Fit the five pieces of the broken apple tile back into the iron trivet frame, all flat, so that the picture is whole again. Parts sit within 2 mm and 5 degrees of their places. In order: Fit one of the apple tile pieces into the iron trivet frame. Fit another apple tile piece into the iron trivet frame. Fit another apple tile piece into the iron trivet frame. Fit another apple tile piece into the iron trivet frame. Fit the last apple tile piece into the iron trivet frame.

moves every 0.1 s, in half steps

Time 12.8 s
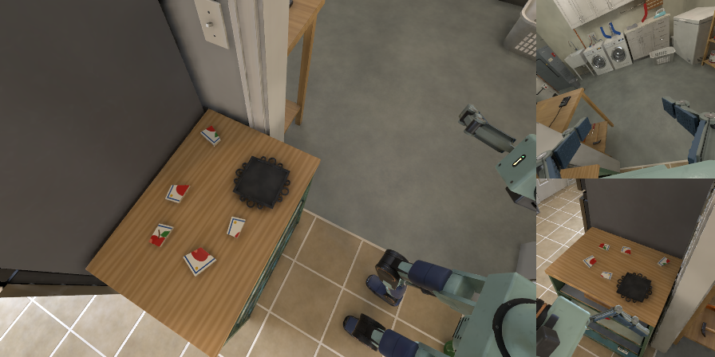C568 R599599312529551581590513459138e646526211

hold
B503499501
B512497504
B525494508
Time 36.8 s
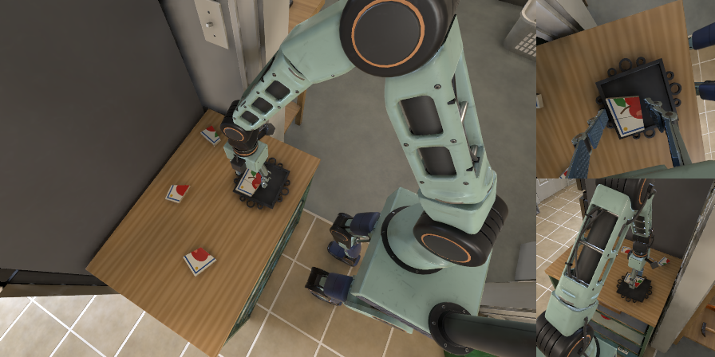C568 R480685328498600500586501449080e530543308

R496482496501502504500
R488474481505512512500
R475472460510532526500
R464474441509548535500
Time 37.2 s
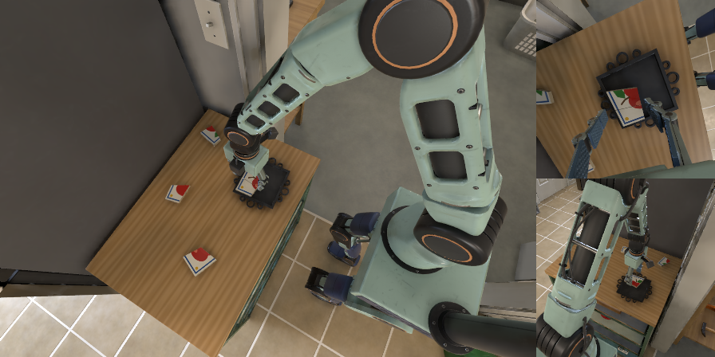C568 R477680324488599505578513439080e533538302

R458480433501556537500
R453486429491562532500
R453490427483564523500
R452494422476564516500
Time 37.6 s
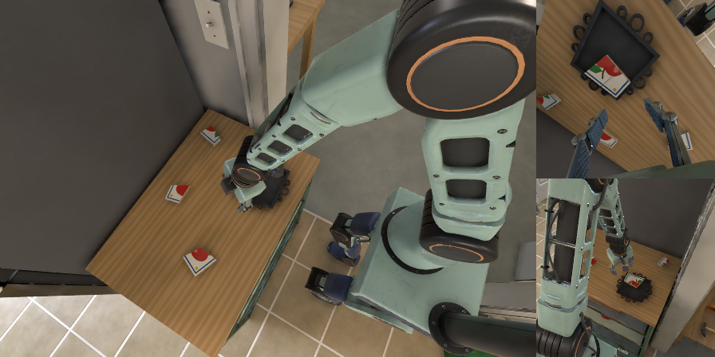C568 R468676309469595511539523411080e533534287

R451496421472564511500
R449500422470564508500
R449502422471564507500
R451504421472564501500
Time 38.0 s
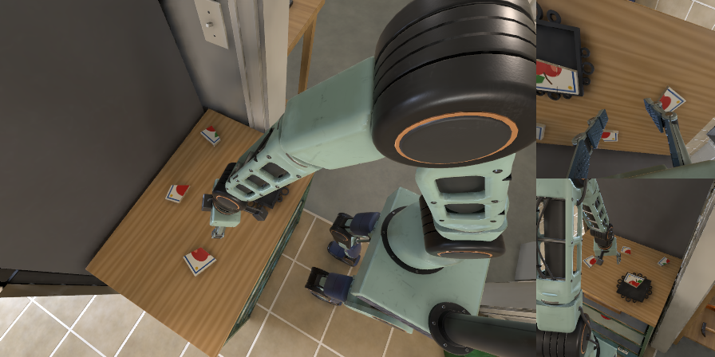C568 R457676292467594507490504401080e528536277

R452506419472562496500e468522432
R453510421474564486500
R457514425479560473500
R462518437486552464500
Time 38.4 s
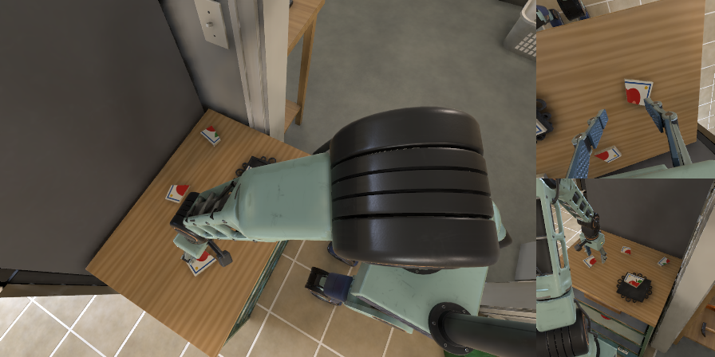C568 R447679275480598502445490417080e519544259

R471524453495538464500
R482524471499524474500
R492522485499512487500
R499514496
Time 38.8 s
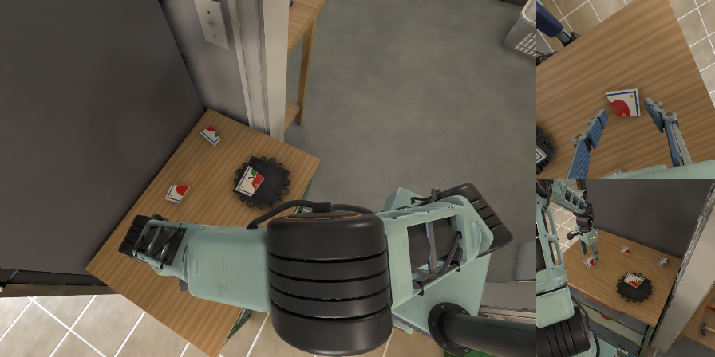C568 R443683268500600502428502430080e509556251

hold
hold
R500500500
hold
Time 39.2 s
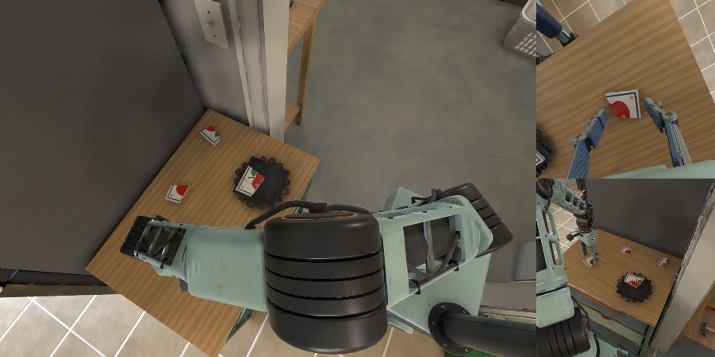C568 R443684268500600501428501430080e509556251

R500504500
R500512500500498500500
R500518500
R499518499
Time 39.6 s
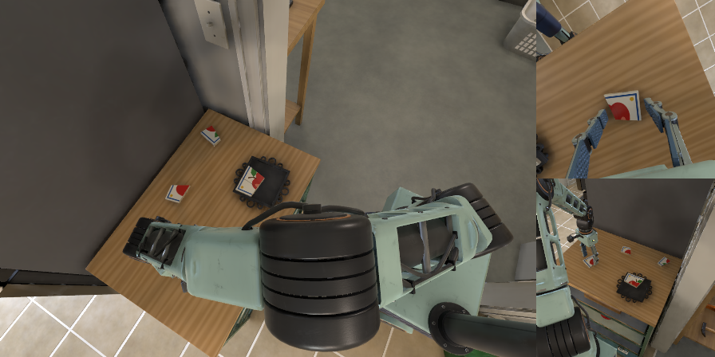C568 R443687268500600501429501430080e508557251

R499514501
R499508501
R500504500
hold
hold
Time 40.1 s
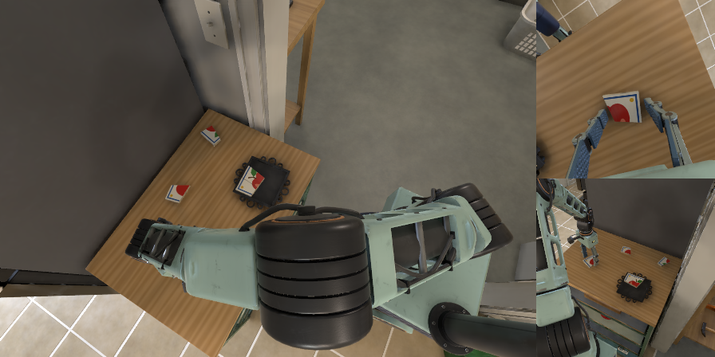C568 R443689268500600501429501430080e507559251

hold
R500500500500500500477
hold
hold
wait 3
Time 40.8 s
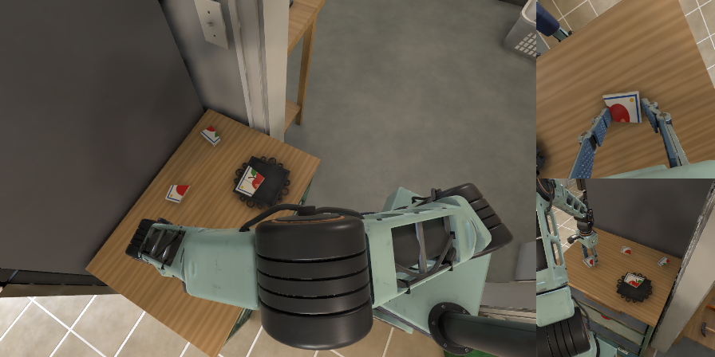C568 R443689268500600501429501430064e507559251

hold
hold
R500498500
R501488501
R504472507500498506500
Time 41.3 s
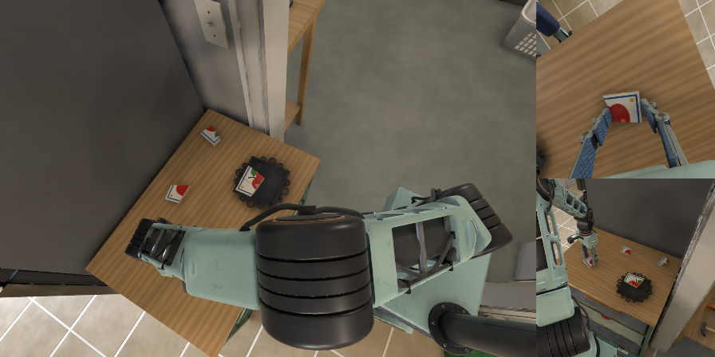C568 R443688268500600501429501430064e507558251

R521456527500494524500
R544448549502488541500
R567456569506482543500
R578470581510480532500
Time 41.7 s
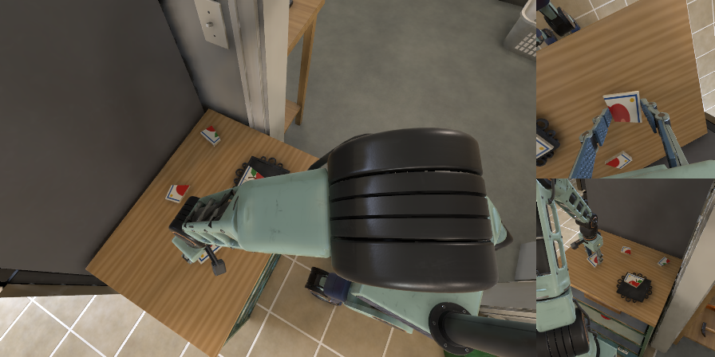C568 R451678277475597502437485424064e522541262

R583484590513478515500
R586488593516478499500
R586496590517478492500
R585500585515478489500
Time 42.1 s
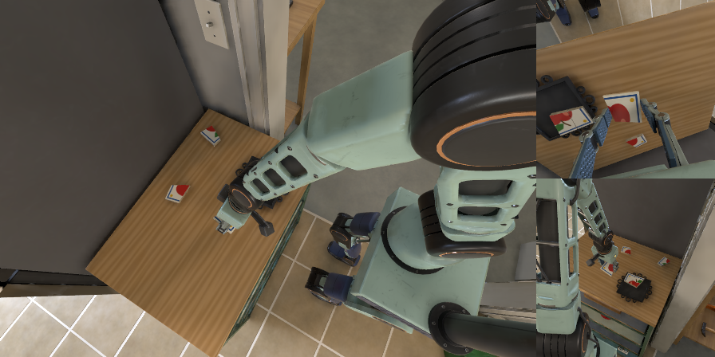C568 R470675297469595508452491413064e535532278

R585506585507478478500e514494522
R585512585501478465500
R570518569495482459500
R551522548491488463500
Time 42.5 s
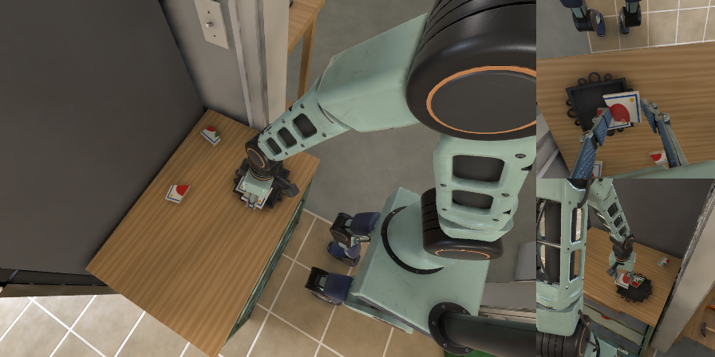C568 R487677314488599505466500406064e535533283

R531522526493494474500
R514520509496498487500
R504510502
hold
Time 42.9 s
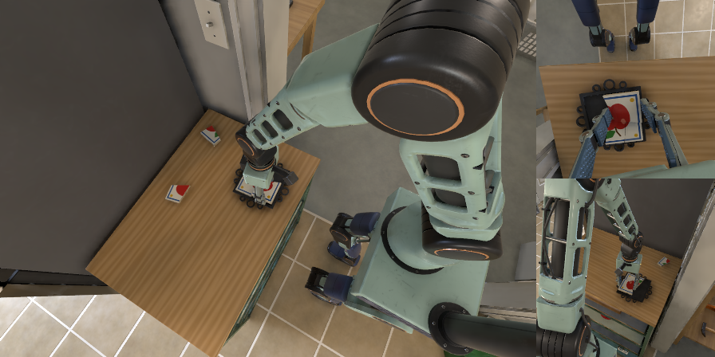C568 R491681317500600501469501405064e528537285

R500500500
hold
hold
R500504500501500501500
R499508501
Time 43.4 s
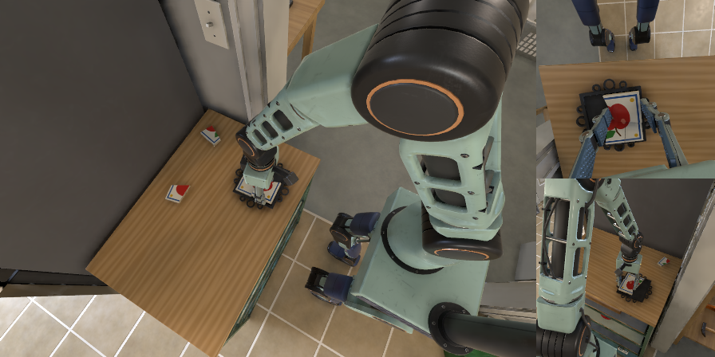C568 R491682317500600501469501405064e528537285

R499508501
R499506501501500501500
R499506501
R500506500
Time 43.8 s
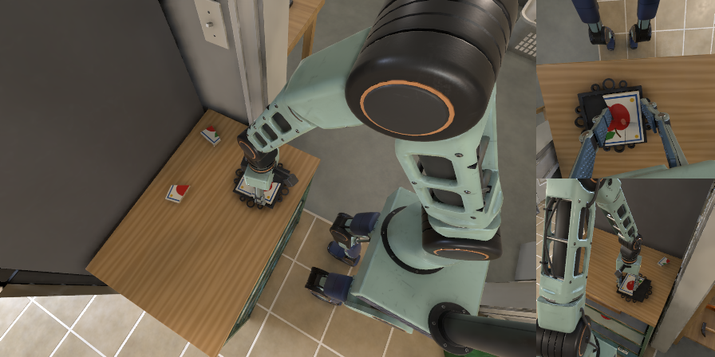C568 R491683317499600502468502405064e527537286

R499506501
R500506500
R500506500
R500506497
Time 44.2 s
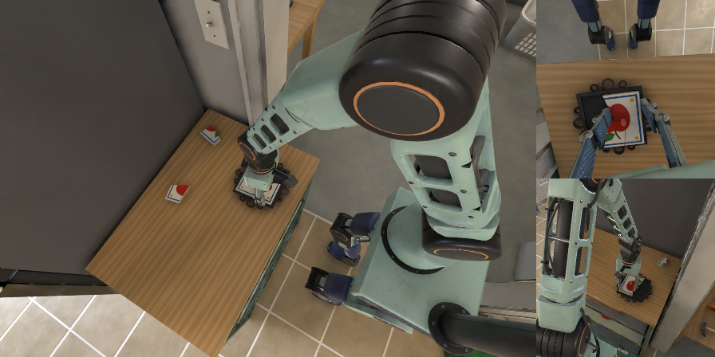C568 R491685317499600502469502405064e526538286

R500504497
R501504499
hold
hold
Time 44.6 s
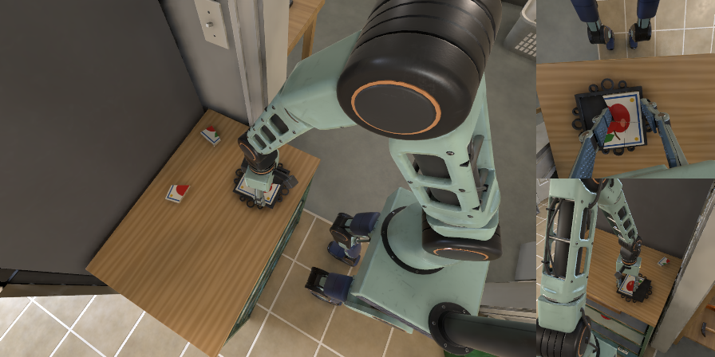C568 R491685317499600502468501405064e526538287

R500500500
hold
hold
hold
R500500500500500500520
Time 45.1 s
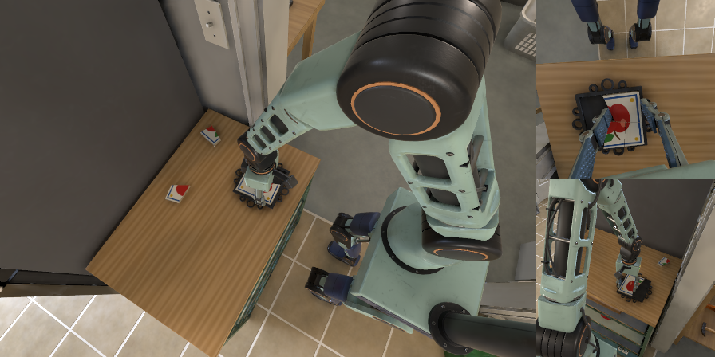C568 R491685317499600502469501405064e526538287

hold
hold
hold
hold
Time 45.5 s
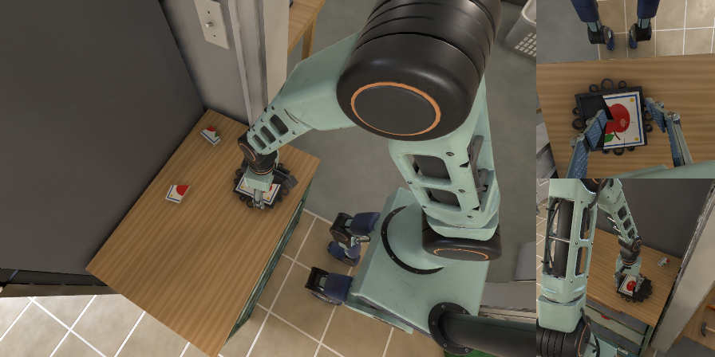C568 R491685317499600502469501405084e526538287

hold
R499496501
R497486505501502504500
R488478516504512510500
R473474535509534522500
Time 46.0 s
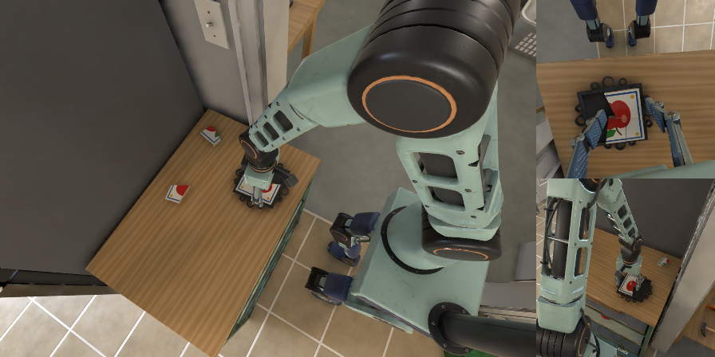C568 R490682319495600503465501406084e529537286

R458474551511552533500
R451478562508566536500
R448482568502572533500
R442488570494574527500
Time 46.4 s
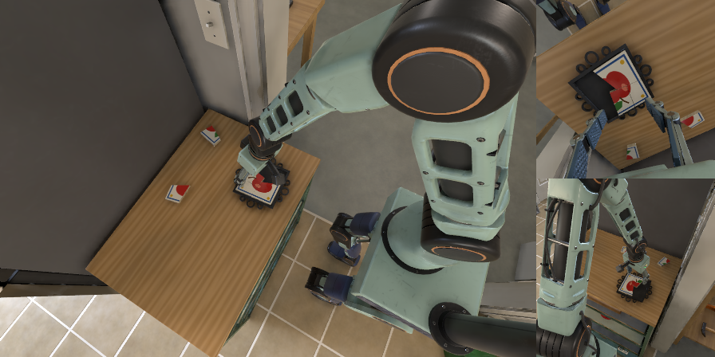C568 R480678331476596516427493432084e532535289

R441490572487576522500
R441494572485576519500
R441496569483576518500
R442498570481576517500
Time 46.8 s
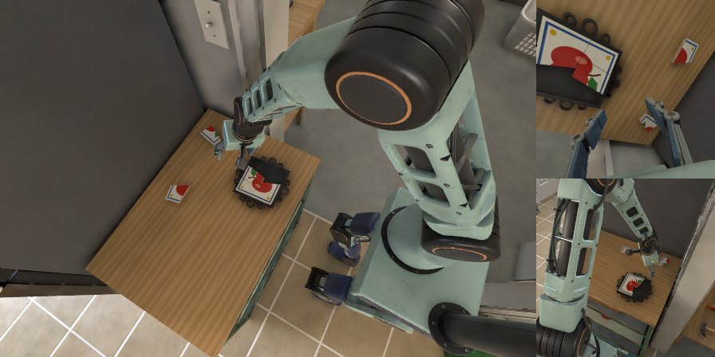C568 R468676347473594520404476484084e523541290

R445502571481574517500
R448506571478574512500
R445510568474574504500
R447514564471570491500
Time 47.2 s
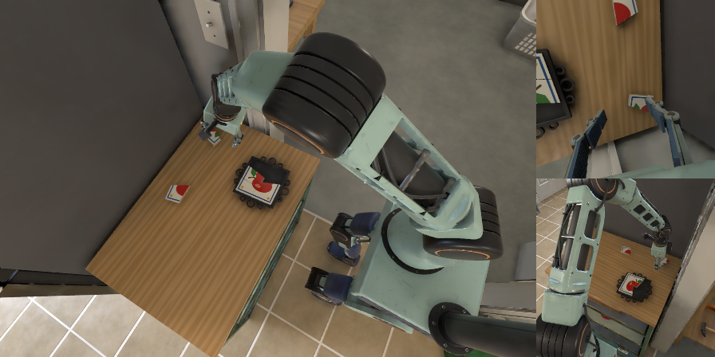C568 R456678362477596518414472541084e509555290

R454516557469562480500
R463518546472548474500
R471520534479534476500
R483522518487520485500
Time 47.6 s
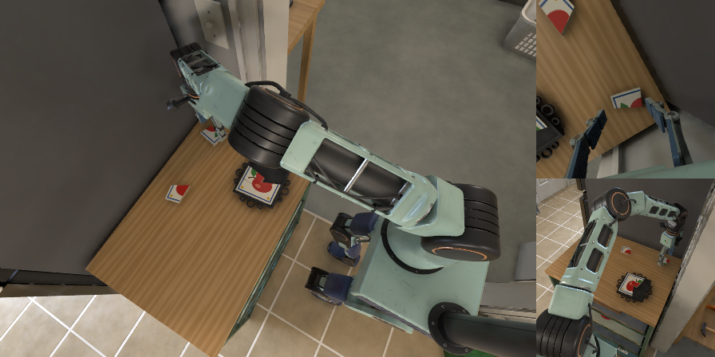C568 R449681371499600502433498574084e497580302

R493518507
R497510500500500500500
hold
hold
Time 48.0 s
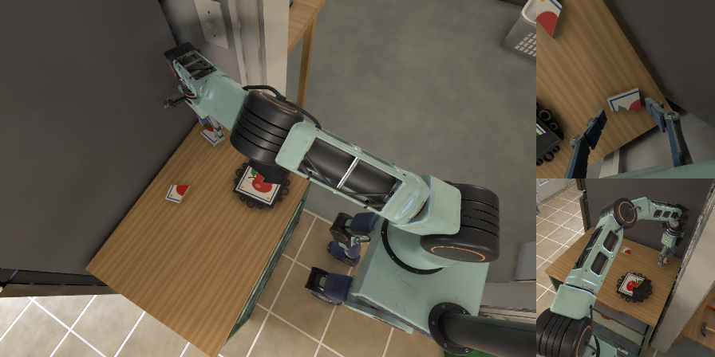C568 R448684372502600500435502576084e496585305

hold
R500506503
R501516504
R503520503
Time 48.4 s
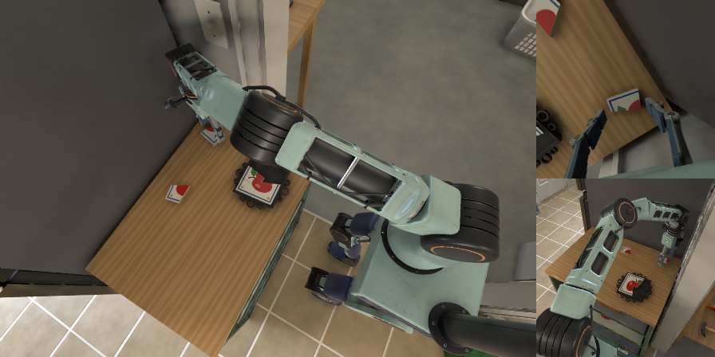C568 R448686372502600500435501576084e496586305

R501518501
R500512500
R500508500
hold
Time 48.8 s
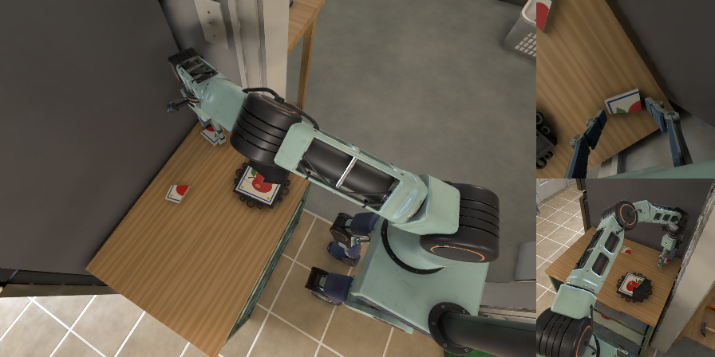C568 R448689372502600500435501576084e496587305

hold
hold
R500500500499500501476
hold
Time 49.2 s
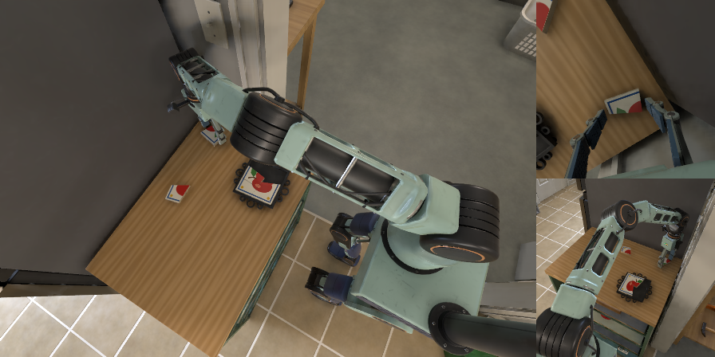C568 R448689372501600499435501576082e496587306

R500500500
hold
hold
hold
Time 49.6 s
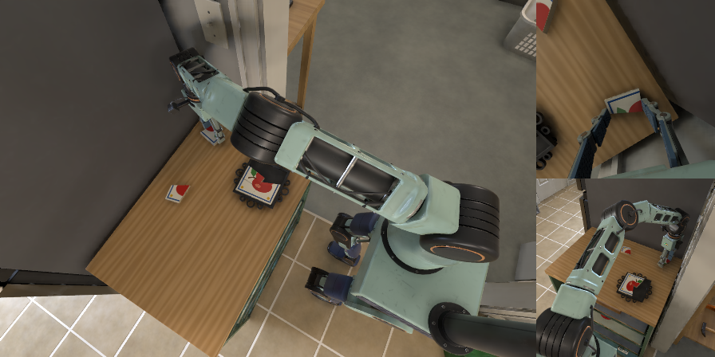C568 R448689372501600499435501576068e496587306

R501492499501500501500
R501480499501500501504
R506468495507486507500
R515464487518462517500e514416444
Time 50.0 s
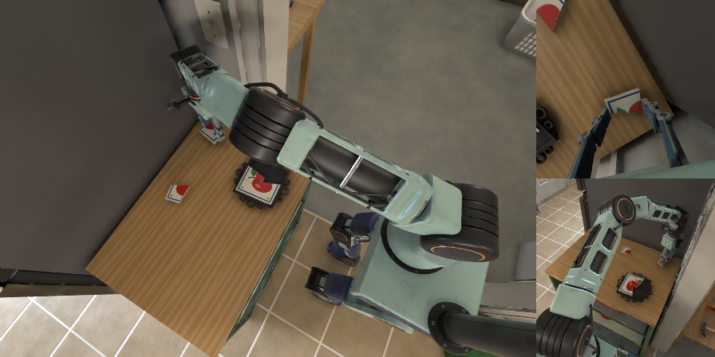C568 R449684372496600503429495571068e497582303

R524464476526442520500e528394435
R531470469529430517500e542394451
R531482469529426512500e552408477
R531488472530424503500e555424496
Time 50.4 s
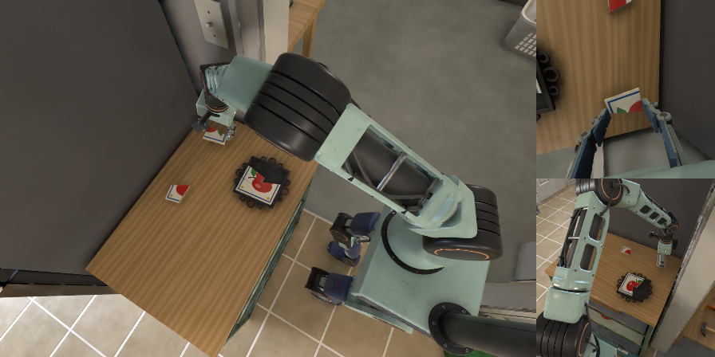C568 R455679366478596518406474523068e506560293

R531488472530424497500e556438509
R531490472527422492500e553448514
R531492472523422487500e546460515
R530496470522422483500
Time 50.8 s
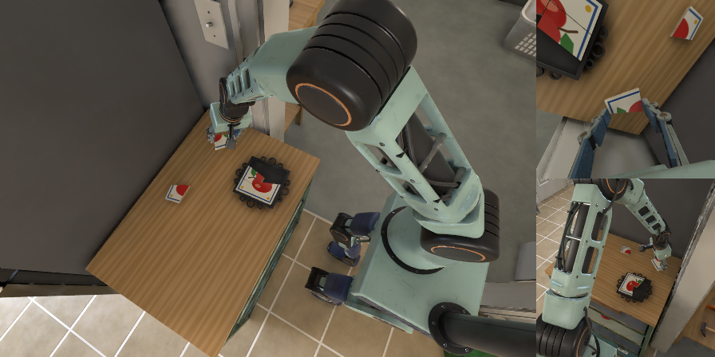C568 R461676360472593522409482462068e517548295

R531496469521422481500
R530496470521424481500
R530496470521422481500
R528500472521422481500
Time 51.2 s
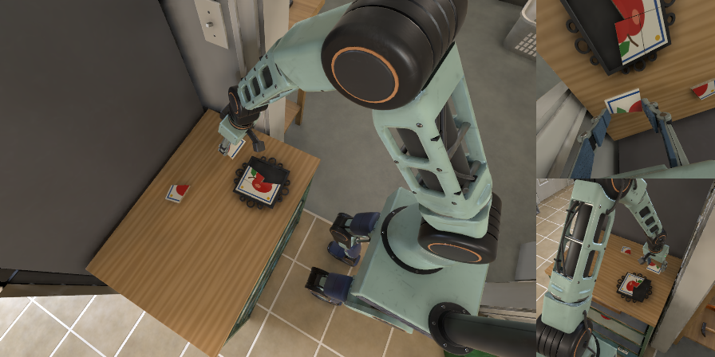C568 R467676354472594522445503417068e525542298

R531500472521422481500
R533500471521422481500
R533498471518422481500
R530500473517424480500
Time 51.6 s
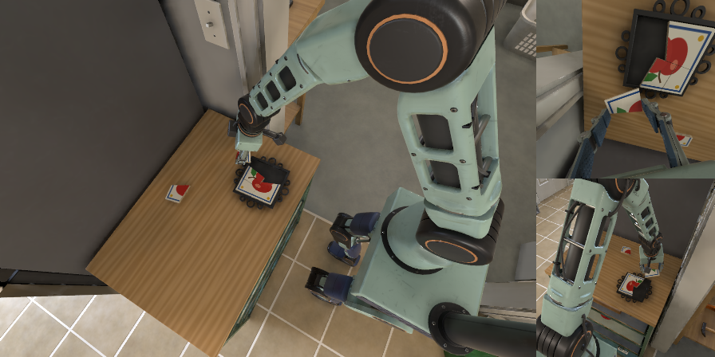C568 R473675347473594520502521402068e532538299

R530504473514422477500
R530504470509424474500
R531506469500424470500
R531508472495424467500
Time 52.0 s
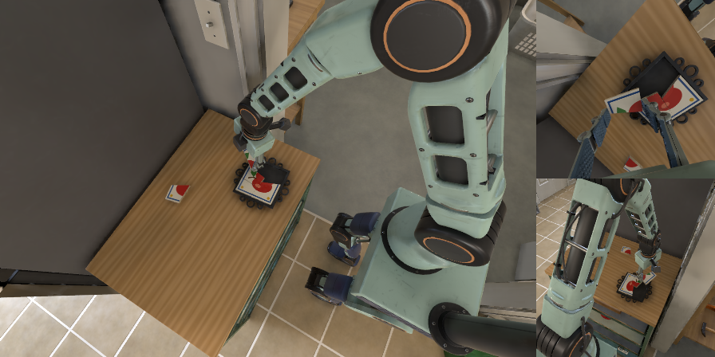C568 R480677340483598511559519422068e535537301

R530512476490432468500e492512521
R525514477487446474500
R519516483490464482500
R510516491493482490500
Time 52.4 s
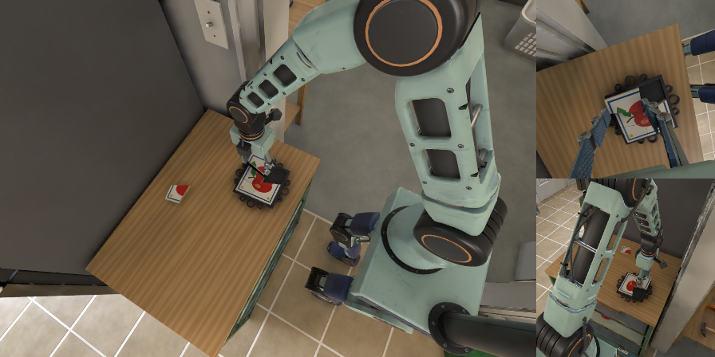C568 R485680335498600500585502447068e533540306

R504514496497494497500
hold
hold
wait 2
R499502499
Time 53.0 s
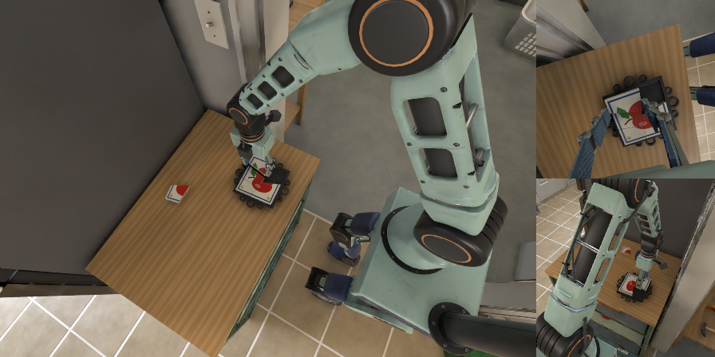C568 R485681335499600499586501448068e532541307

R497506497
R497508497503500500500
R500506500
R501506499
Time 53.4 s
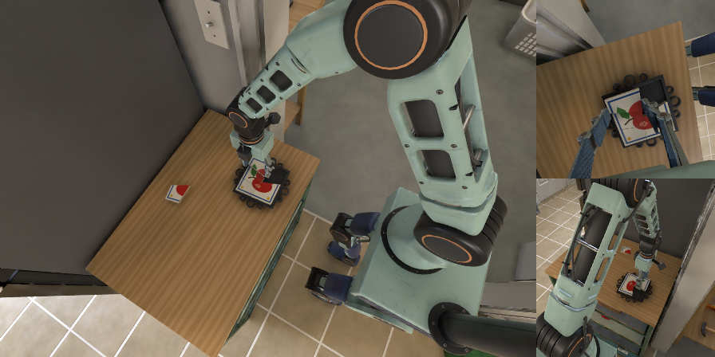C568 R484683335499600500586501448068e531542306

R500506497
R497508497
R499506499
R499506501500498500500
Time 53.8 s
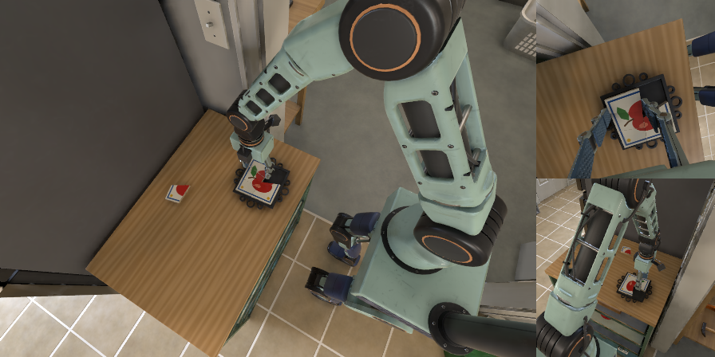C568 R484684334499600500586501448068e530543307

R500506503
R500506503500500500500
R499504501
hold
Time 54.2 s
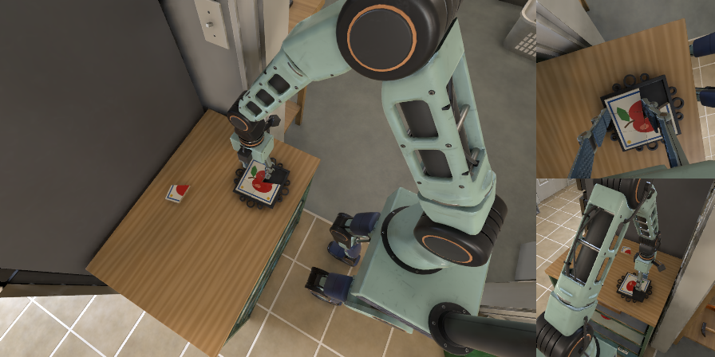C568 R484685334499600500586501449068e529543307

hold
R500500500
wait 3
R500500500500500500514
R500500500500500500510
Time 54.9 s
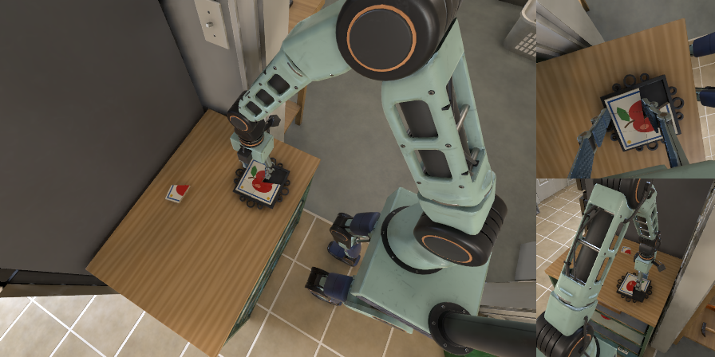C568 R484685334499600500586501449072e529543307

hold
hold
R497496500
R494486500501500501500
